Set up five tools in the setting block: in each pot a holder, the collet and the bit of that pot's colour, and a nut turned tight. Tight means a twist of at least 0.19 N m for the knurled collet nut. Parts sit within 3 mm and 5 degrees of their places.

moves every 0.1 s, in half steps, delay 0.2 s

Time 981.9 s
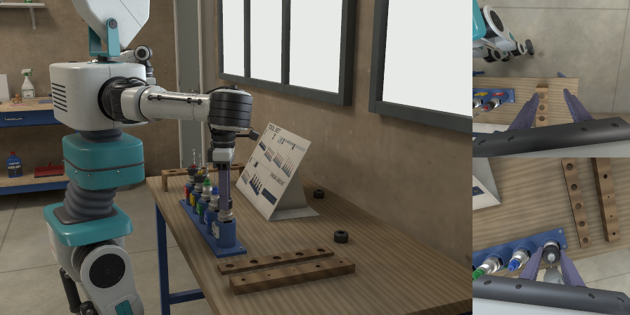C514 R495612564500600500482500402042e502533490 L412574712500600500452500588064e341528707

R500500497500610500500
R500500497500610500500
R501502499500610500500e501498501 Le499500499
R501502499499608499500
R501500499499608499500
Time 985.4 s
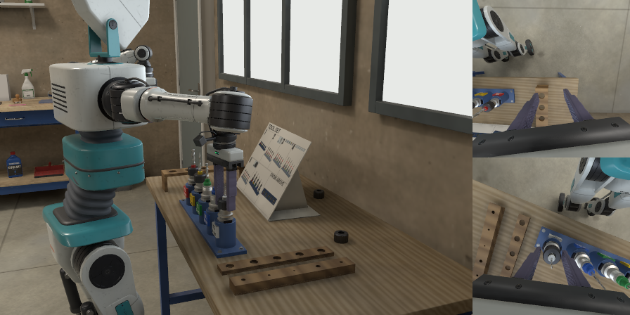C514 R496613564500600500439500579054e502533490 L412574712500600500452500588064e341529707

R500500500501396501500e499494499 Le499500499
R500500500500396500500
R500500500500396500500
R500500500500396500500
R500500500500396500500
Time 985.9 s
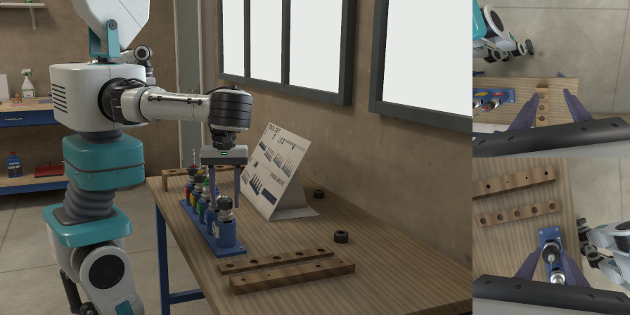C514 R496612564500600500400500491054e502533490 L412574712500600500452500588064e341528707

R500500500500394500500e499496499
R500500500500394500500
R500500500500396500500
R500500500499396501500
R500500500500404500500e500494503
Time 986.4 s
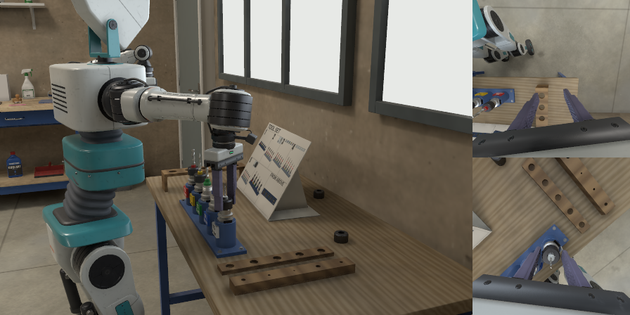C514 R495612564500600500455500411054e502533490 L412574712500600500452500588064e341528707

R500500500500440500500
hold
hold
R500500500500500500460
R500500500500500500460
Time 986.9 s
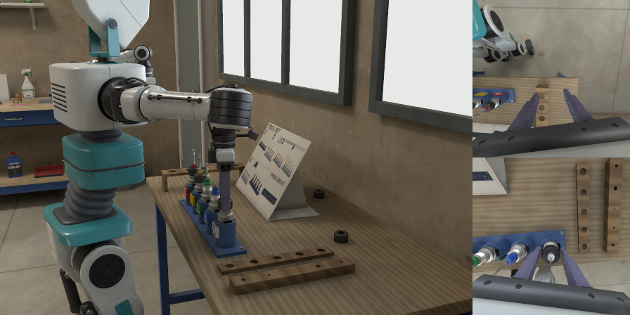C514 R496612564500600500510500401054e502532490 L412574712500600500452500588064e341528707

R500500500500500500460
hold
R500500497500502500460
hold
R501500499500506500500
R501500499499542501500
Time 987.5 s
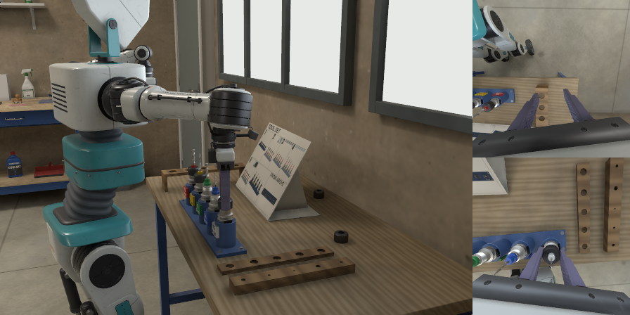C514 R495612564500600500510500401042e502532490 L412574712500600500452500588064e341528707

R501502499499580501500
R500502497499596499500
R500502497499598499500
R500500497500598500500e499496499 Le501500499
R500500497500598500500
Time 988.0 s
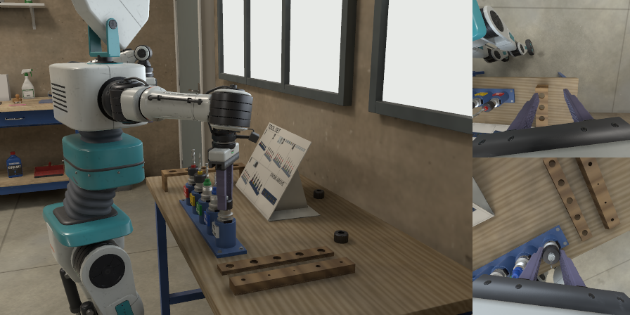C514 R495612564500600500461500408042e502533490 L412574712500600500452500588064e341528707

R500500497500600500500
R500502497500600500500
R500502497499600499500
R500502497499600499500
R500502497500598500500e501498499
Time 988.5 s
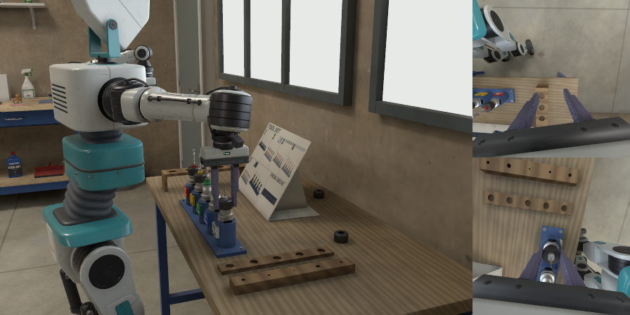C514 R495612564500600500403500477042e502533490 L412574712500600500452500588064e341528707

R500500497500598500500 Le500506503
R500502497499600499500
R500502497499600499500e503500500
R500502497500598500500
R500502497500598500500
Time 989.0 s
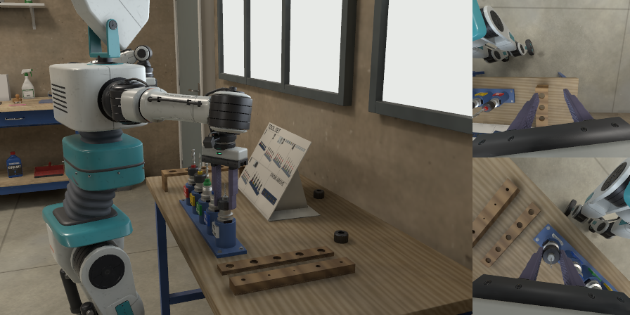C514 R495612564500600500424500565042e502534490 L412574712500600500452500588064e341529707

R500502497497600500500
R500502497497596500500
R500500497500578500500e501496501
R500500497500558500500
R500500497500544500500
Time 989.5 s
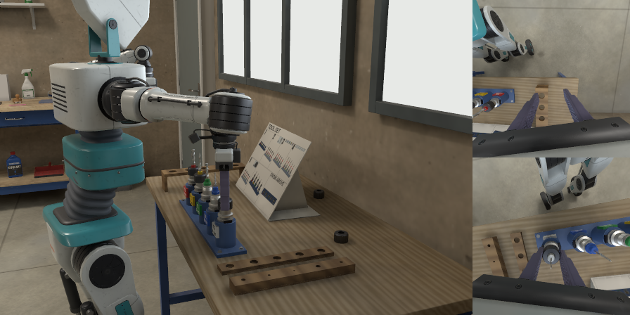C514 R496613564500600500507500600042e502534490 L412574712500600500452500588064e341528707

R500500497500534500500
R500500497500520500500
hold
hold
R500500497497522500500
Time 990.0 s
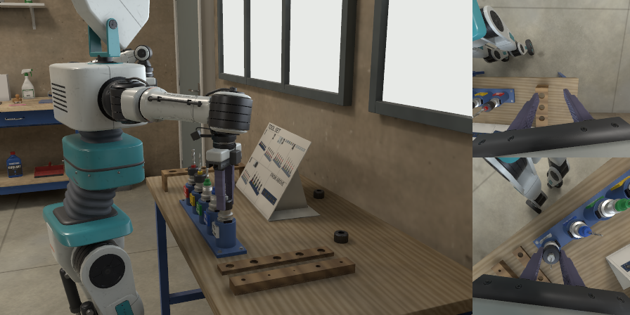C514 R496612564500600501544499590041e502534490 L412574712500600500452500588064e341528707

R500500497497540500500
R500502497500532500500
hold
R500500497499508501500
R500500497499506501500
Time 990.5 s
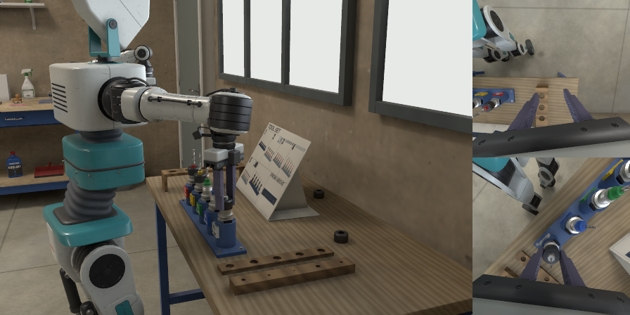C514 R496612564500600501558499582042e502534490 L412574712500600500452500588064e341528707

hold
hold
R499500499500504500522
hold
hold
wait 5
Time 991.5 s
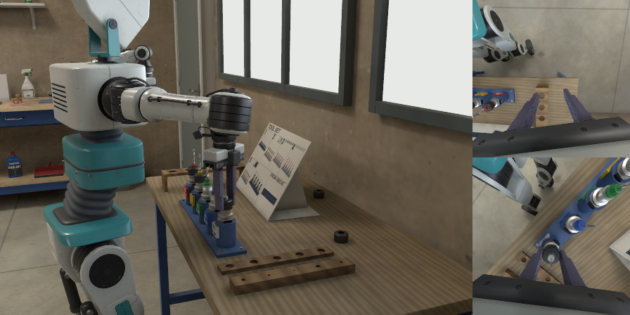C514 R496613564500600500560499580042e502534490 L412574712500600500452500588064e341528707

R500500500
hold
R500486500
R503458500
R520436501499490499500
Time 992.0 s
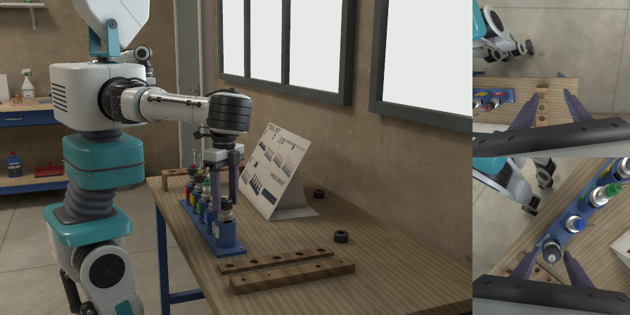C514 R495612564500600500561500579064e502534489 L412574712500600500452500588064e341528707

R545428506497474497500
R570444510497462497500
R589472512497460497500e512484519
R598496512497460497500
R603512513499460496500
